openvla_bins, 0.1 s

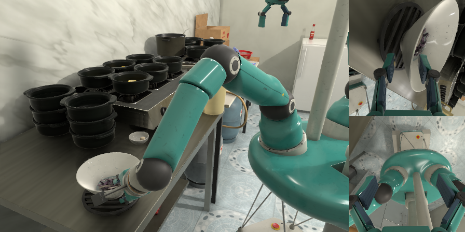R 381 -346 992, 0 91 42, 94 -15 32, 96. L -144 203 706, -44 38 81, -38 -90 21, 40. Camera 566, 0 -91 -42

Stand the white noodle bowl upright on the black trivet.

128 128 128 128 128 128 255 130 126 124 128 128 128 106
